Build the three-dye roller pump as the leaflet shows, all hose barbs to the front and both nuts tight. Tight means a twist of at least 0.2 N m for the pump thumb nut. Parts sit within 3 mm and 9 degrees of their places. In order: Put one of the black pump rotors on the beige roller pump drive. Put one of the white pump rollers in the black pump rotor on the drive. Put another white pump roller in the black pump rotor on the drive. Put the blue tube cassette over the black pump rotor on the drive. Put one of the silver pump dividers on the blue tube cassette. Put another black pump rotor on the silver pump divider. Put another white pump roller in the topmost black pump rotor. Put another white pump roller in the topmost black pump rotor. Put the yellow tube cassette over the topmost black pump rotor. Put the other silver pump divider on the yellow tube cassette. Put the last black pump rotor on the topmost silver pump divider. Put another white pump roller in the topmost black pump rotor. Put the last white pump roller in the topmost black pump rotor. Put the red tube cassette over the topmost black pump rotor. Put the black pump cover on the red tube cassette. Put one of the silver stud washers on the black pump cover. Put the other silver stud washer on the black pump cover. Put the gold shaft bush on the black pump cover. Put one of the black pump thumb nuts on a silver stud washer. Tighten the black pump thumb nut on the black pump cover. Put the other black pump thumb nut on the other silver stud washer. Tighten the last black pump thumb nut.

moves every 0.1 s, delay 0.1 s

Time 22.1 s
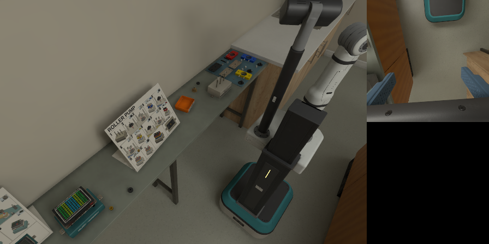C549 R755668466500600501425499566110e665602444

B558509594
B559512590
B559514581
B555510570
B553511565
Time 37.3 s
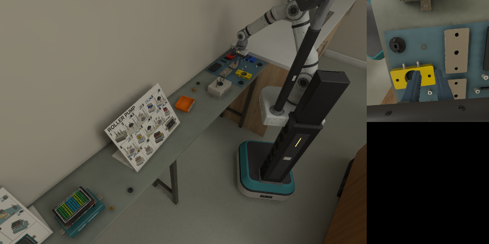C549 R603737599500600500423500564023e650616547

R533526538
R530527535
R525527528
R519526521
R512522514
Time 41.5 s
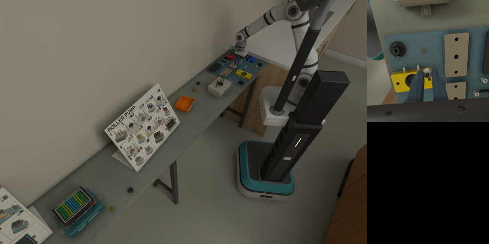C549 R598735593500600500423500564012e649616545

R466481462
R466482462
R468485463
R470487465
R474491470
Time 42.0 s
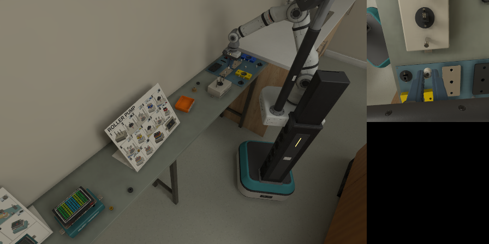C549 R580725573500600500423500564012e645614535

R478495475
R484500481
R489503487
R494503494
hold
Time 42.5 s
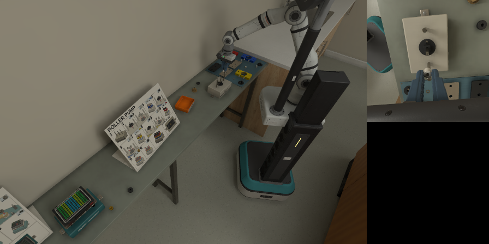C549 R570724562500600500423500564012e641615530

R500500500
hold
R501501500
R500509500
R500518500
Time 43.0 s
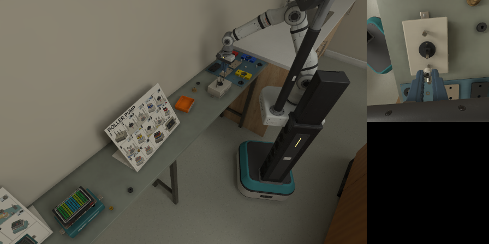C549 R570724561500600500423500564012e641615530

R500528500
R500533500
R501531500
R501524500
R500516500
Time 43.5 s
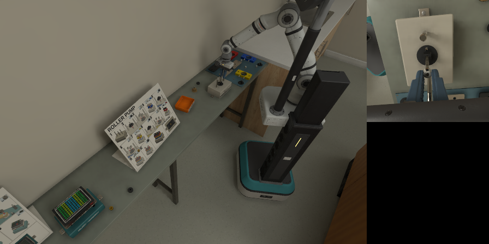C549 R570738561500600500423500564012e634619533

R500511500
R500509500
R500508500
R501507500
R500507500
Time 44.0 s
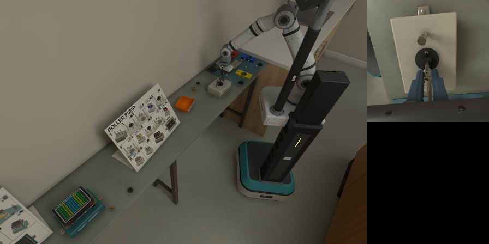C549 R570744561500600500423500564012e631622534

R500506500
R500506500
R500505500
R500504500
hold
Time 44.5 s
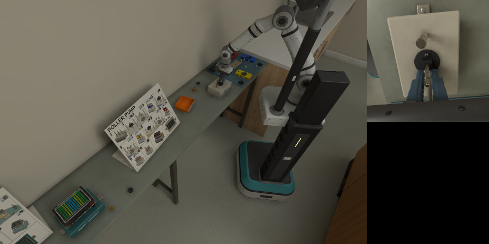C549 R570747561500600500423500564012e630623535

hold
hold
R501500500500500500515
R501500500500500500507
hold
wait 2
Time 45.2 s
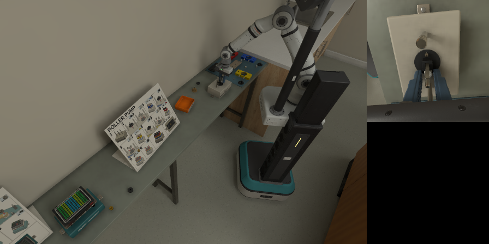C549 R570747561500600500423500564023e629623535

hold
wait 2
R499487500
R499473500
R500458500
R501453502500500500505
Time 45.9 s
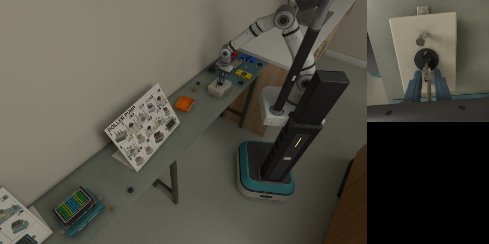C549 R570742561500600500423500564019e632621534

R503456517
R505467533
R507483547
R508496554
R509505556
